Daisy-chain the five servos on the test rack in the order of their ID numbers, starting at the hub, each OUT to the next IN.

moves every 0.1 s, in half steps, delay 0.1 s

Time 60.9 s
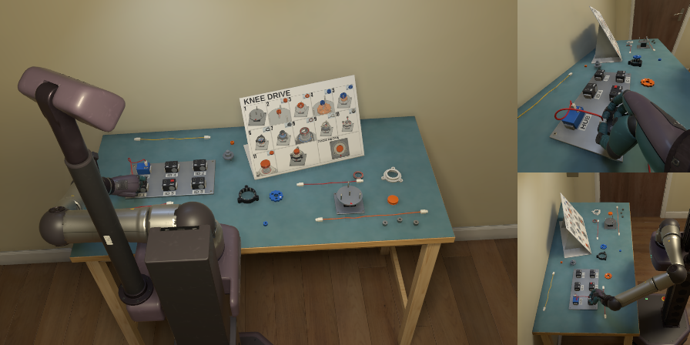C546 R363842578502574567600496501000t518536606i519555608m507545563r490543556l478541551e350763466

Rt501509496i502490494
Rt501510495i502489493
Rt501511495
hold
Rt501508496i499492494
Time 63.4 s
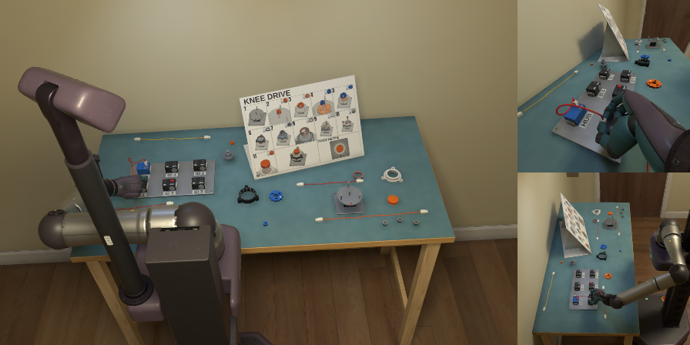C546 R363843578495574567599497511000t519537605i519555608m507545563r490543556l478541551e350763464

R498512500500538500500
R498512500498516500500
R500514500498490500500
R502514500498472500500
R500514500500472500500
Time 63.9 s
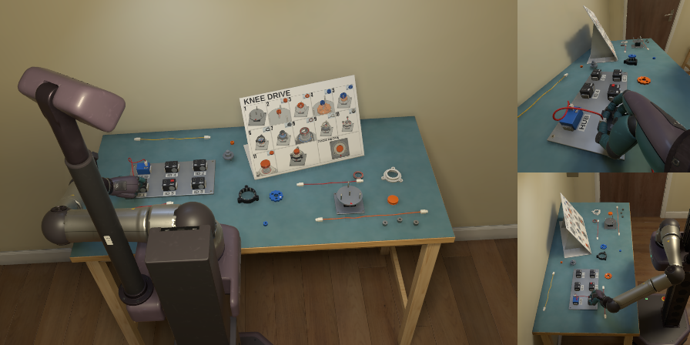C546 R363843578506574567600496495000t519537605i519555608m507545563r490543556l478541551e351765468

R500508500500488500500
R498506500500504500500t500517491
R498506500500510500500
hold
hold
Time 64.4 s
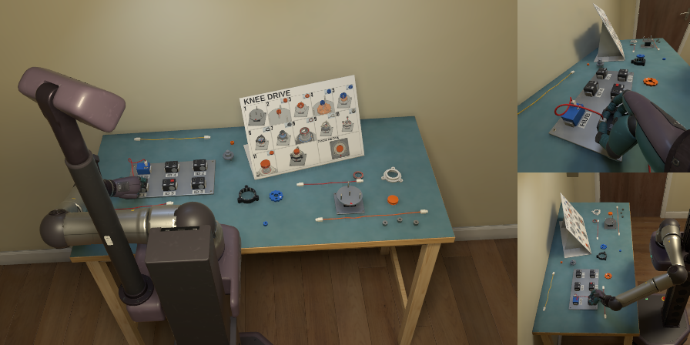C546 R363844578500574567600496504000t519537605i519555608m507545563r490543556l478541551e350765466

hold
R500502500
R500498500t500513493i503485490
R500496500t500505498i501495497
Rt500499500i500501500
Rt500496501i499503500
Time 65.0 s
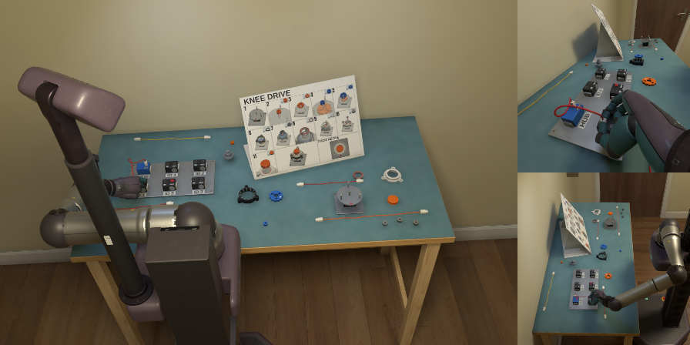C546 R363844578501574567600496503000t518537606i519556608m507545563r490543556l478541551e350765466

Rt500494501i499505500
Rt500492501i499509499m500499505r500498504l500500503
Rt499496500m500498507l500499503
Ri499504500m500499509r500498507l501498506
Rt499496500i499504500r500500504l500499504
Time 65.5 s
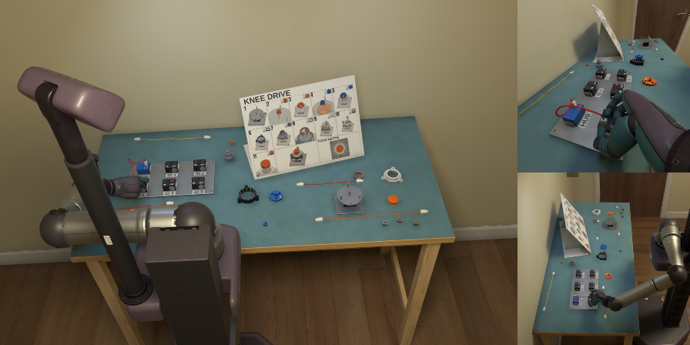C546 R362844578501574567600496504010t518529606i518565608m507543568r490541559l478541554e350765466

R502496498m499501504r500500504l500500503
R502494498r500500502l500500502
Ri500501500m500500502r500500502
Rm500500501r500500502
Rl501500501
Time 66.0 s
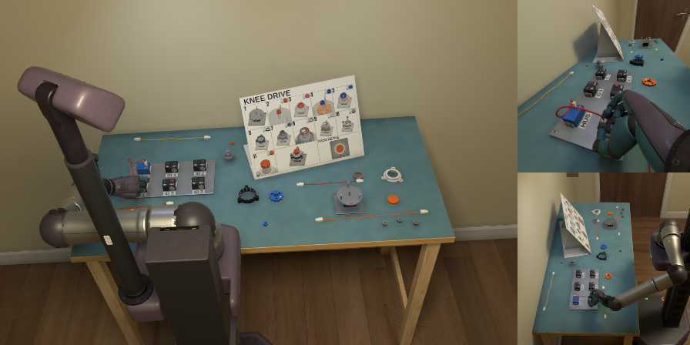C546 R362843578501574567600496503016t517525607i517568608m506543574r490541565l478540558e350764466

Rr500499501
Rr500499501
Rl500499501
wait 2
R502492494
R503484486
R501474476
R500468468
R500462464
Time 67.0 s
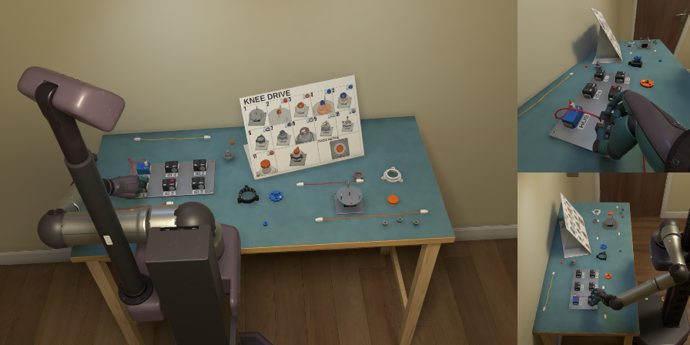C546 R362841577501574567600496504016t517525607i517568608m506544574r490540566l478539560e350763464

R498460462
R500454468
R499450474500502500500
R501446484
R501446490
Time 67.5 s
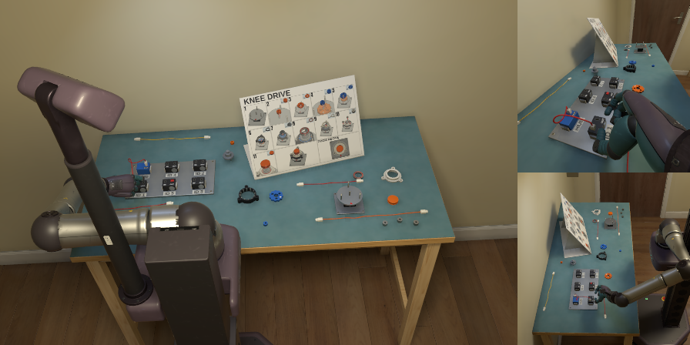C546 R362833570501574567600496503016t517525607i517568608m506544574r490540566l478539560e351756457

R502452494
R502460496
R500474498
R500484500
hold
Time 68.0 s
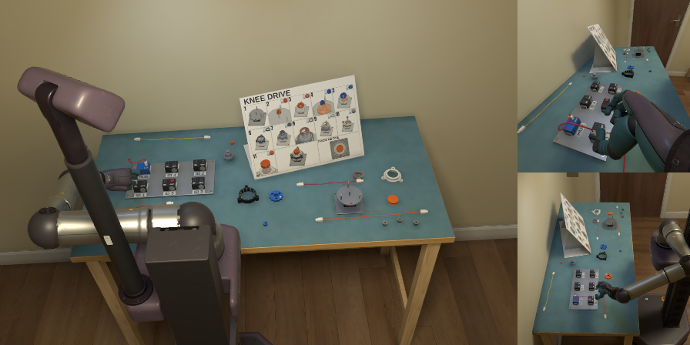C546 R362823568501574567600496503016t517525607i517568608m506544574r490540566l478539560e352750454

R502496500
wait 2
R512496499494494500500t500502499i500498499
R524492497490488499500t500505499i501496499m500500498r500500498l500501498
R546492494484484499500t500502500i500498500m501500500r500500499l501500500
R566494493482482499500t500504499i500497499m500500498r500500498l501501499
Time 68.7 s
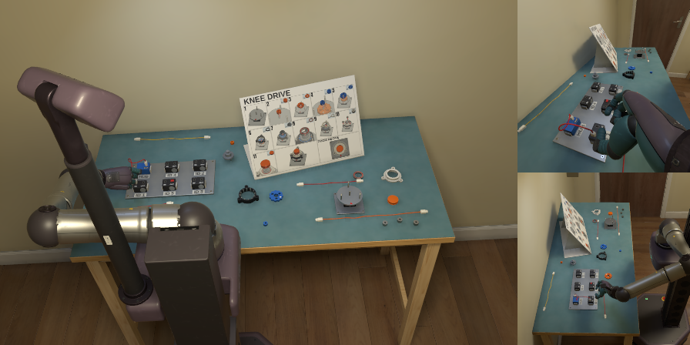C546 R363823569500576565600496505013t517527606i517567607m506544574r490540566l478539559e353747454

R589498490480480497500t500499501i500501501m500500501r500500501l500500501
R607500489480480497500
R621502488480480495500
R631502487480480495500t500499500m500500501
R635502487480480495500
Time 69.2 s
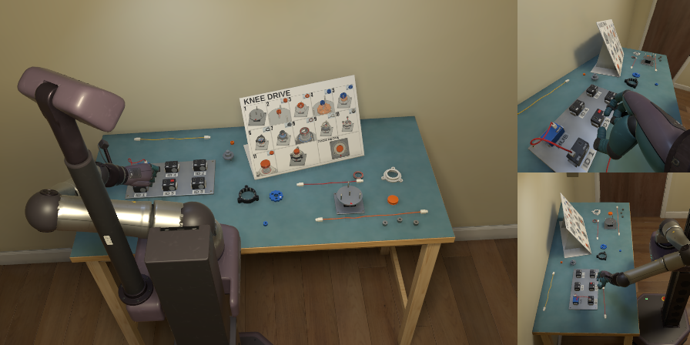C546 R380823566493584553598496520012t517528607i518566608m506543574r490540566l478539560e356734457

R637502487480480495500
R637502487480480493500
R637502487480480493500
R635504485482480491500
R635504485482480491500
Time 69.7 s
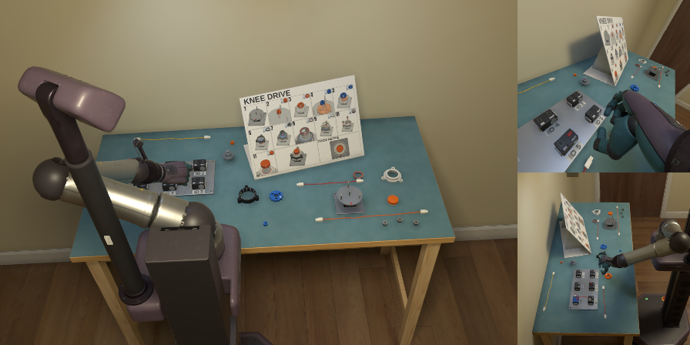C546 R405824564490591541594496534012t517528606i518566608m506543574r490540566l478539560e362720471

R635504487482480491500
R635502487482480491500
R637502487483480489500
R637502487483480489500e565486609
R635502487483480489500e567496607
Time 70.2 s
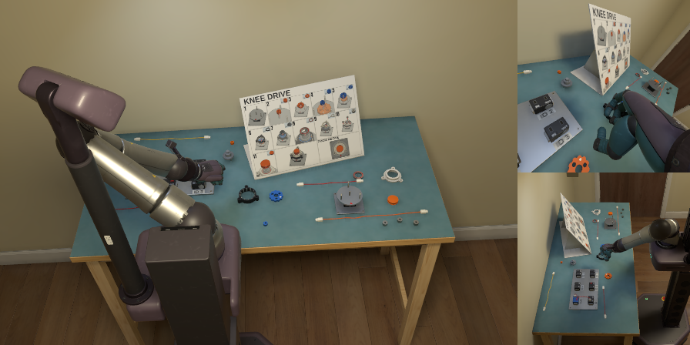C546 R436825560491596525587495549012t517528606i518566608m506543574r490540566l478539560e374712493

R635504485485480489500e571504608
R635504485485480487500e577508604
R635504485485480487500e581516600
R635504487485480485500
R635502485485480485500
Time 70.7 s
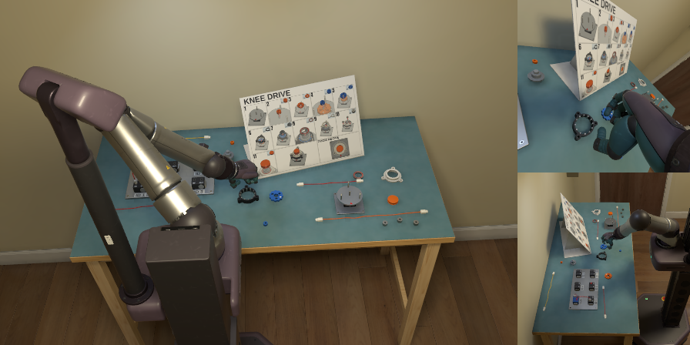C546 R464826557496599512578495562012t517528606i518566608m506543574r490540566l478539560e389712516

R635502485487480485500
R637502485487482485500e590538581
R637504487487480485500e588548577
R635504487487480483500e591552569
R635504485487480483500e591554563
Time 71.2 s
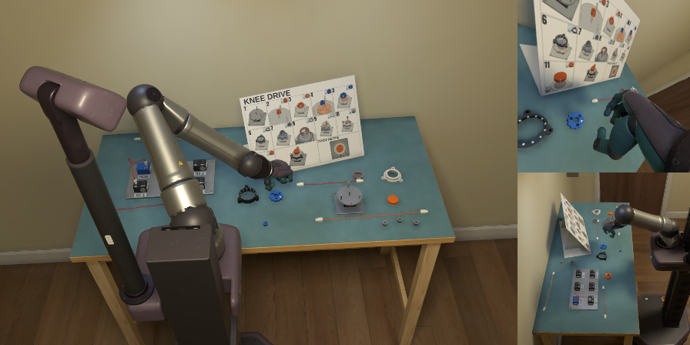C546 R490827554505600503569495572012t517528606i518566608m506543574r490540566l478539560e408719534

R633502485489480483500e593556555
R635504485489480483500e596558549
R633504487491480484500e600560541
R633504487491480482500e596558535
R633502487491480482500e599558527
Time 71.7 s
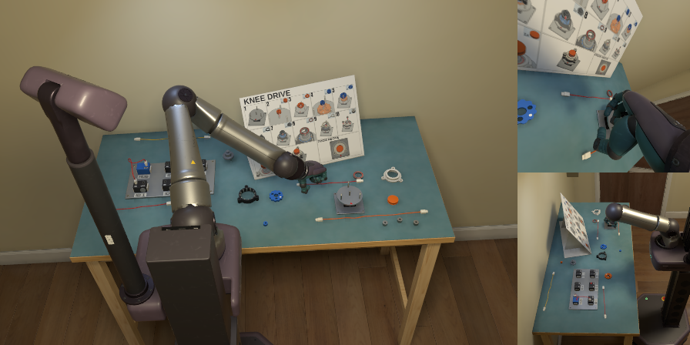C546 R521828551518598494555495583012t517528606i518566608m506543574r490540566l478539560e428730545

R633504487491480482500e601558519
R633504485491480482500e604556511
R633504485493480480500e602558505
R631504485493480480500e602554497
R631504487495480480500e601556491
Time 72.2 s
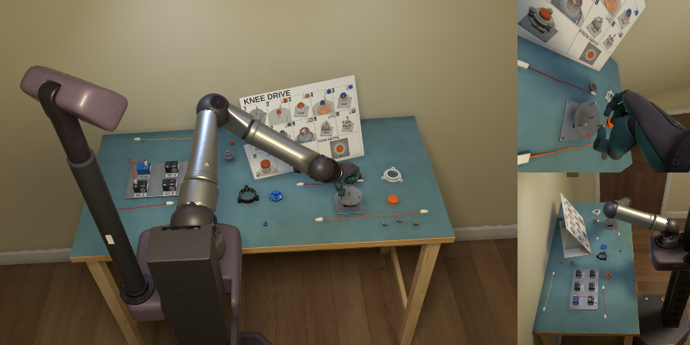C546 R550829548531595491542495591012t517528606i518566608m506543574r490540566l478539560e450742549

R631502487495480480500e603554483
R631502485495480480500e599552477
R631502485495480480500e602554469
R631502485497480478500
R631504487497480478500
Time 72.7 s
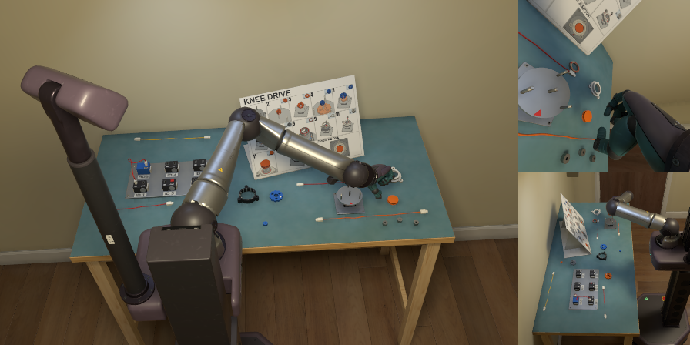C546 R575829546544589492529494596012t517528606i518567608m506543574r490540566l478539560e471753545

R629508486497480478500
R625516486499480478500
R609534487499480478500
R585554488501480478500e573568438
R552566493501480478500e548572452
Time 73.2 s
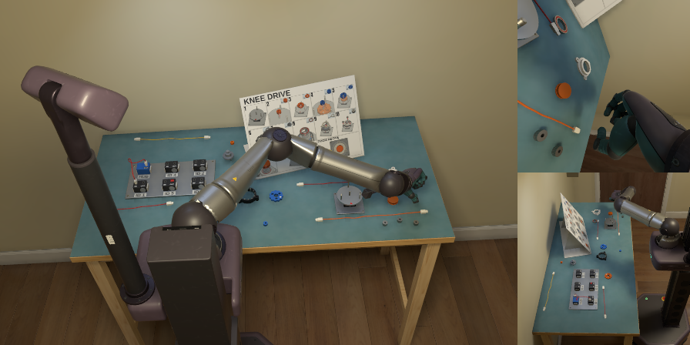C546 R606832543559581498512494599012t517528606i518567608m506543574r490540566l478539560e493763533

R524564495501480478500
R508552498501482480500
R500538500501484482500
R498524498501490486500
R498514500500494492500
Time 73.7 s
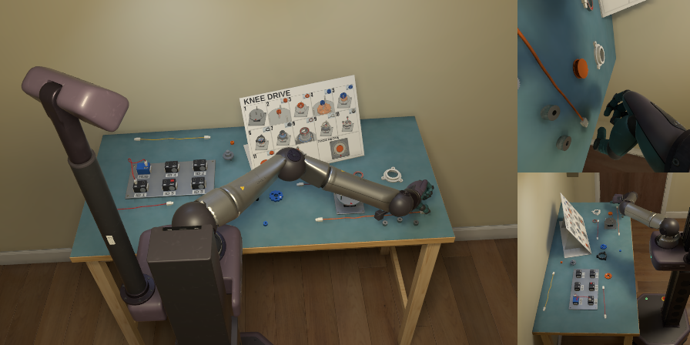C546 R613844543569572506498493600012t517528606i518567608m506543574r490540566l478539560e500775525

hold
R498502500
hold
hold
hold
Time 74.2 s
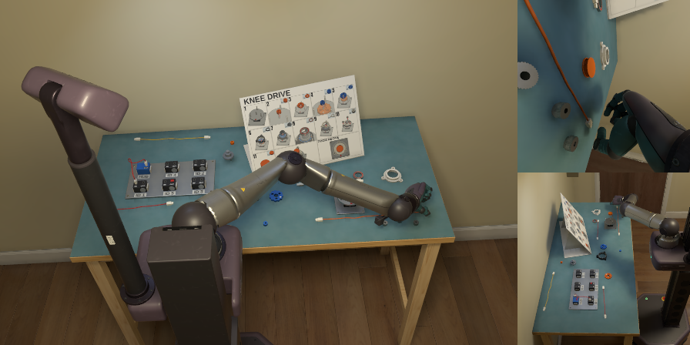C546 R613846543571569508495494600012t517528606i518567608m506543574r490540566l478539560e500777525

hold
hold
R494496498
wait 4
R498506496
R498514494
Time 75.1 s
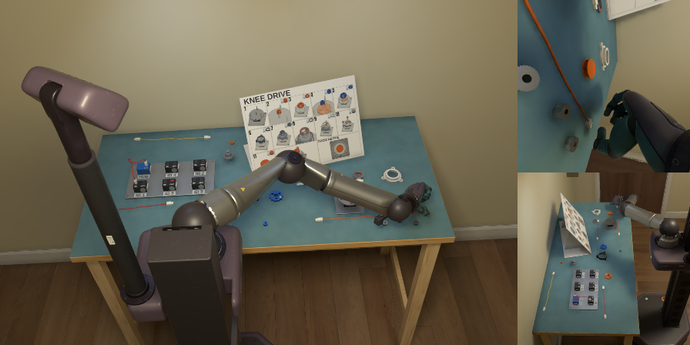C546 R613846543571569508495494600012t517528606i518567608m506543574r490540566l478539560e500777525

R498522492
R498522494
R498522494
R498522496
R498520496
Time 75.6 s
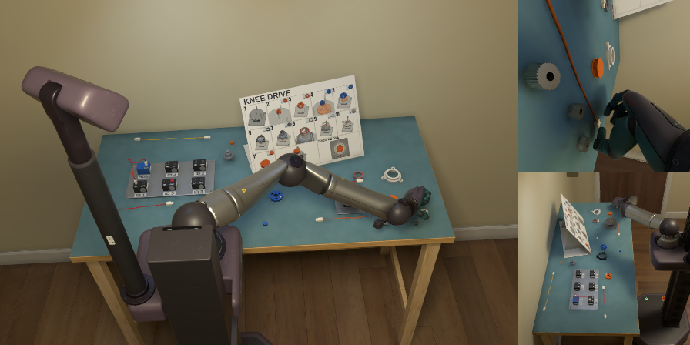C546 R613851542571569508495494600012t517528606i518567608m506543574r490540566l478539560e500779524

R498516498
hold
hold
R500504498
Rt502504501i500495500
hold
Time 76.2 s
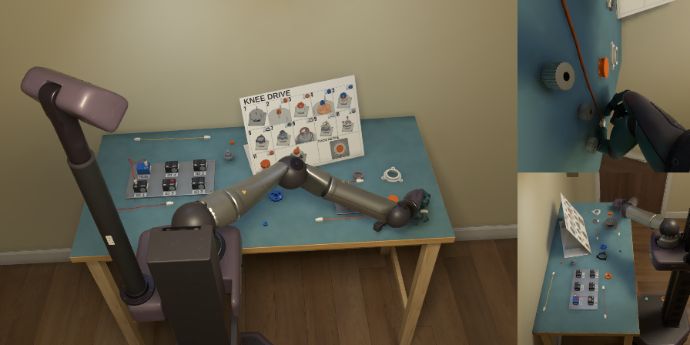C546 R613853542572569508495494600012t516528606i518567608m506543574r490540566l478539560e501781523

Ri500495500
Ri501495500
Rt502502501i501495500
Ri501495500
Rt501503500i500494499
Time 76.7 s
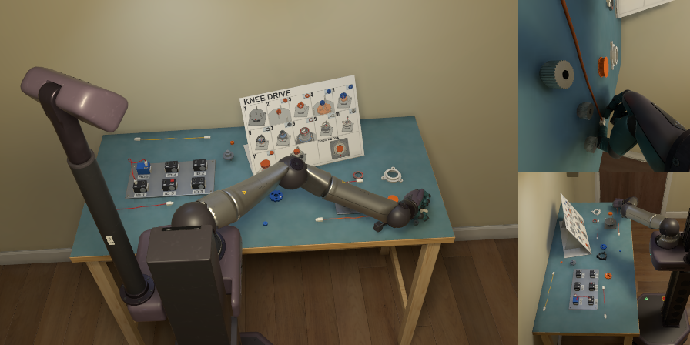C546 R613853542572569508495494600005t516532606i518561608m506543574r490540566l478539560e501781523

Rt501503500
Rt501503500i501494500
Rt502503498i501495497m500500499r500500499l501500499
Rt502508495i502491494m500500497r500500497l501500497
Rt503513492i503487491
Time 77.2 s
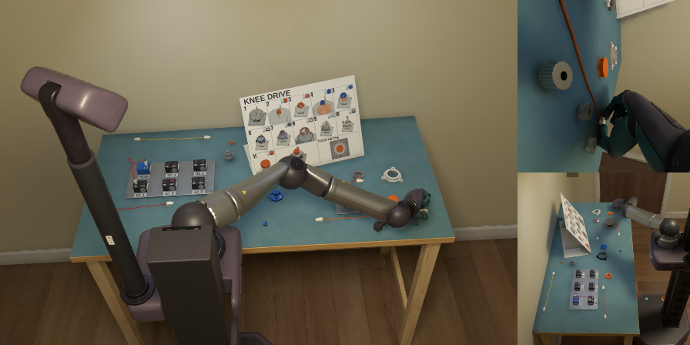C546 R613853542572569509495493600002t517534607i518557609m506543574r490540566l478539559e501780523

Rt502512494m500500497r500500497
Rt502513494m500500497r500500497l501500498
Rm500500497l501501498
Rm500500497r500500497l501501498
Rm500500497r500500497l500500498
hold
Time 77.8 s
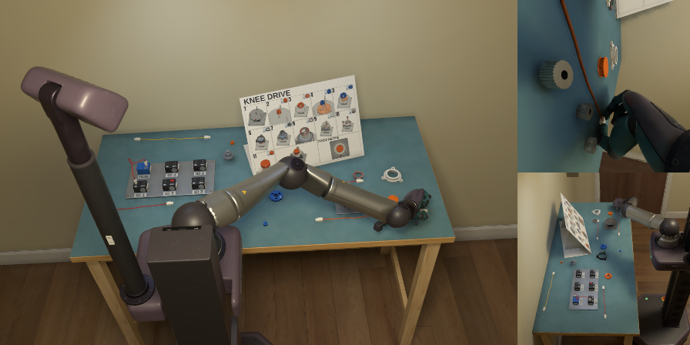C546 R613853542572569509495493600001t517535606i518558608m506544568r490540560l479540555e501781523

Ri503486492m500500497r500501497l500500498
Rt501506497i501493496m500500499r500500499l500500499
Rt500500499i500499500m500500501r500500501l500500501
Rt500498500i500502500m500500502
Rt500495501i499504500
Rt500493501i499508500m500500502r500500502l501500502
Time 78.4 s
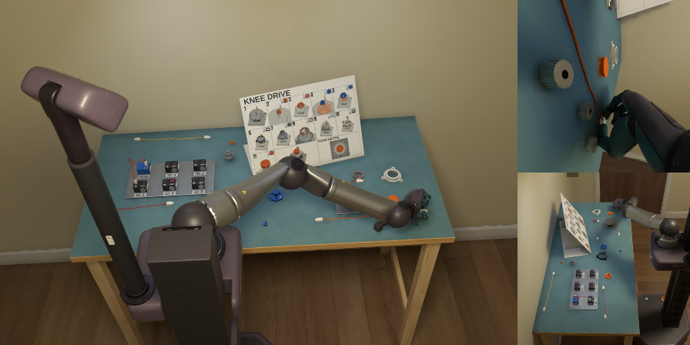C546 R613853542572569508495493600003t517534605i518559607m507543567r491540559l479540554e501781523

Rt501492502i499509500m500499503l500500503
Rt502492502i499509501m500500505r500500502
Rt502493502m500500505r500500502l500500503
R496500496t503494502i500500501r500500502
R496496496i500497500m500500502r500500502
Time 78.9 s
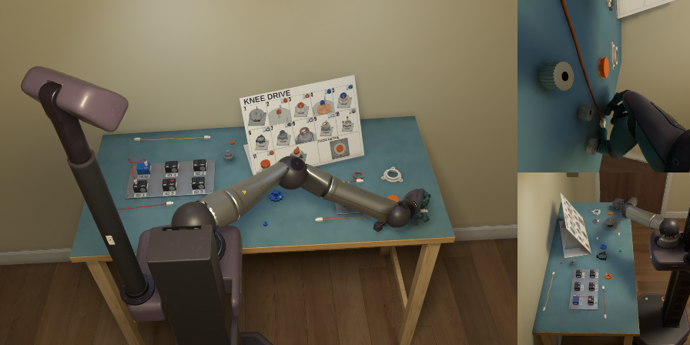C546 R613853542572569508495494600015t515526605i517569608m507543573r491540562l479540558e501781523

R496494496r500500502l500500501
R494494496t504497502r500500502
R494500498t503499501l500500501
R494504498r499500502
R496508498t502501500
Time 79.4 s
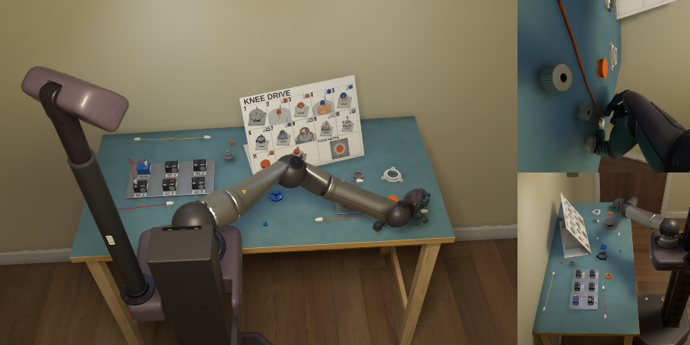C546 R612852542572569508495494600016t517523607i517566608m507543574r491540565l478539559e500780524

hold
R498506500502500500500t503501501
R498506500t503504500i501495500
Rt502505500
Rt501505500i500495500
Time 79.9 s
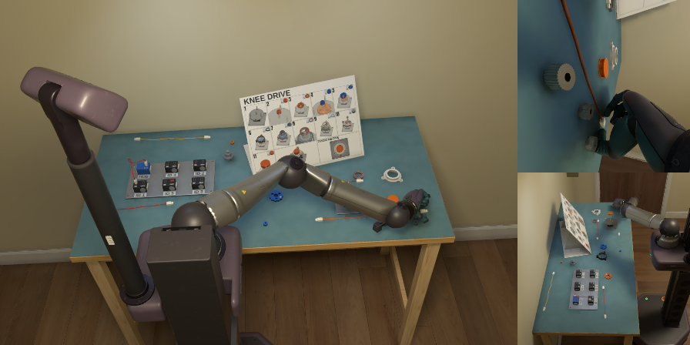C546 R612853541572569508495493600013t516526606i518564608m507543574r490540566l478540559e501780524

Ri500495500
Rt502503500i501495500
Rt502503500i501495500
Rt502504500i501495500
Rt501504501i500495500
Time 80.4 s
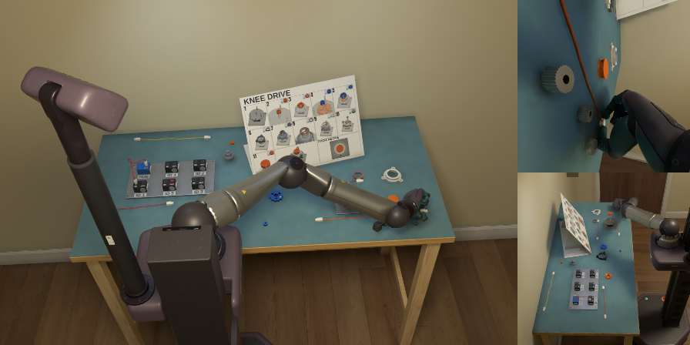C546 R612853542572569509495493600006t516531606i518559608m507543574r490540566l478540559e501780524

Rt501504501i501494500
Rt501500500i500499499
Rt501504497i501494496m500500499r500501498l501500499
Rt502510495i502489493m500500497r500500497l501500497
Rt503513494i503486492
Rt502512494m500500497r500500497
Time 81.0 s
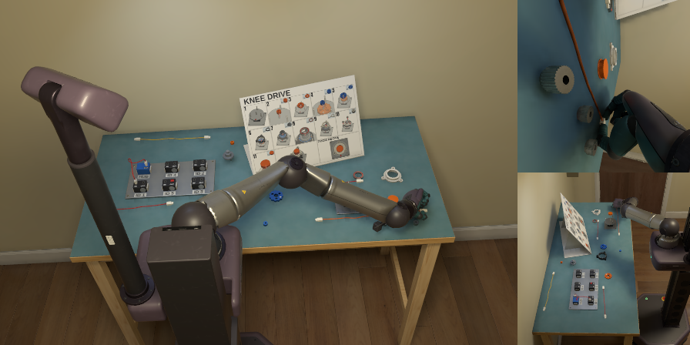C546 R612853542572569509495493600001t517534605i518557608m507543573r490540565l479540558e501780524

Rt502513494i503485492m500500497r500500497l501500498
Rm500500497l501500498
Rt502513493m500500497r500500497l500500498
hold
Rm500500497r500501497l500500498
R498502496
R498496496m500500497r500501498l500501498
R498490496
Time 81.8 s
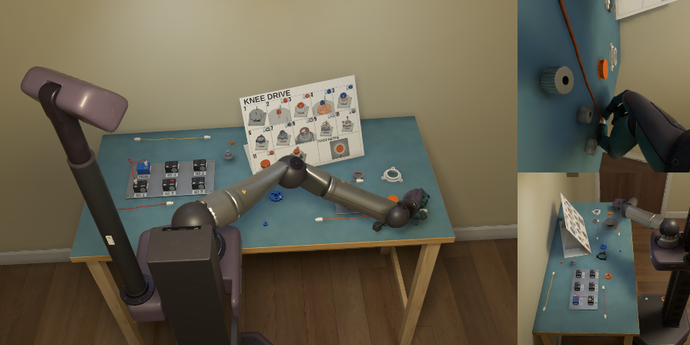C546 R612853542572569509495492600001t517534606i519557608m507543565r490540558l479540553e501780524

R498482496
R496470496500498502500t502511494i502487492m500501499r500501499l500501499
R494458498500494508500t502507496i502491494
R486446497497490514500t501505497i500493495r500501499l500501499
R476432497497490518500m500501499r500501499
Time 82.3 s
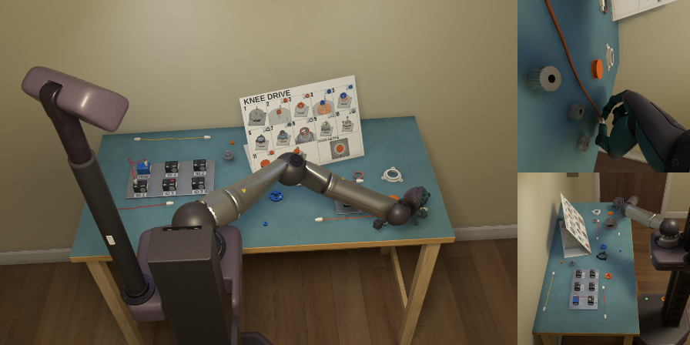C546 R612849542570570510494493600001t518534606i521556609m507544563r490541557l478541552e500778524

R462420496497488520500i500493496e487450517
R446408495497488520500r499502499e479446527
R432400495497488520500t501507496i502491495
R420396494497488520500t501508496i502490495
R414392496497488520500t501510495i502489494
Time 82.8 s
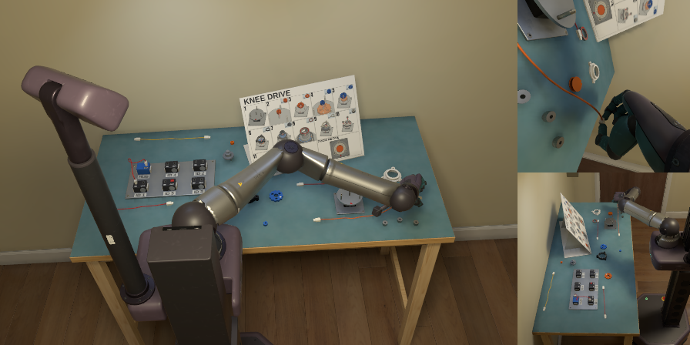C546 R605835542561578513487494599002t518534606i519557608m507545562r490543556l478542551e498767528

R410392493497488520500t501511494i502488493
R410392493495488520500t501513493i502487491
R408392493495490520500i502486491e451432526
R408392493495488520500t501514492
R408394493495488520500
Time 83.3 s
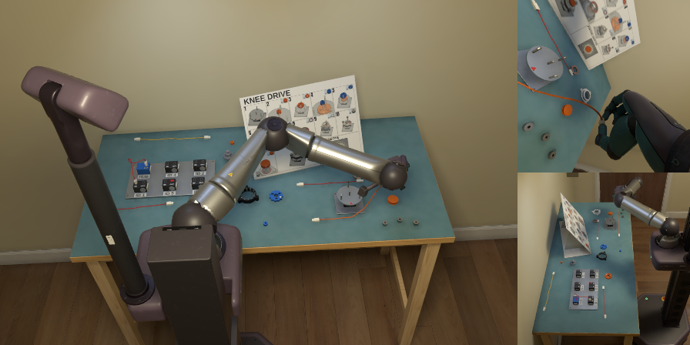C546 R585811541547587516479494598002t518534606i519556609m507545562r489543556l478542551e488751535

R410394493495488520500
R410392495495488520500
R408392493493488520500
R408392493493488518500e446412493
R406394493493488520500e439386477
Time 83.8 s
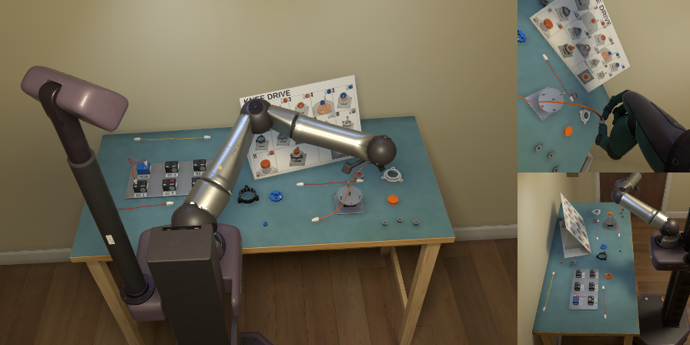C546 R566789540534593516472494596001t517534606i520556609m507545562r489543556l478542551e478736538

R404396493493488520500e432366457
R396406493493488520500e425364446
R388418490493488518500e415376442
R378434492491488518500e409396447
R370452489491488518500e404418455
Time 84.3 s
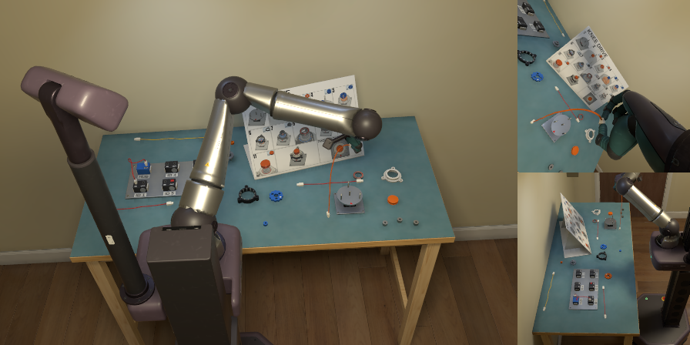C546 R547771539522597514466494594001t517534606i520556609m507545562r489543556l478542551e463711530

R364470489491488518500e402426449
R362486489491488520500e402438449
R360496489491488518500e404450453
R362500487491488518500e404466463
R360502487491488518500
